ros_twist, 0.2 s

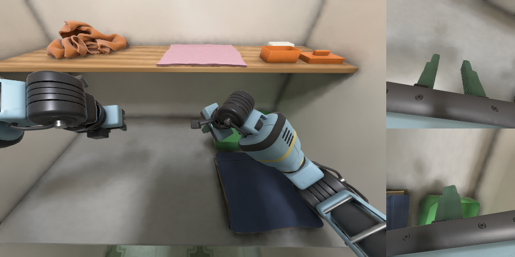R 583 -71 964, 53 25 -81, 68 44 59, 0. L 526 220 1038, 58 7 -81, 13 -99 0, 38. Base. Head -3 42. Camera 195 -4 1324, 74 -4 -67, -5 -100 0

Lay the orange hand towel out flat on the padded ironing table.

right_twist: {linear: {x: 0.000, y: 0.000, z: 0.000}, angular: {x: 0.00, y: 0.00, z: 0.00}}
right_gripper: {position: 0.000}
left_twist: {linear: {x: -0.001, y: 0.033, z: 0.090}, angular: {x: 0.02, y: -0.19, z: 0.00}}
left_gripper: {position: 0.038}
cmd_vel: {linear: {x: 0.000, y: 0.000}, angular: {z: 0.00}}
head: {pan: 0.00, tilt: 0.00}
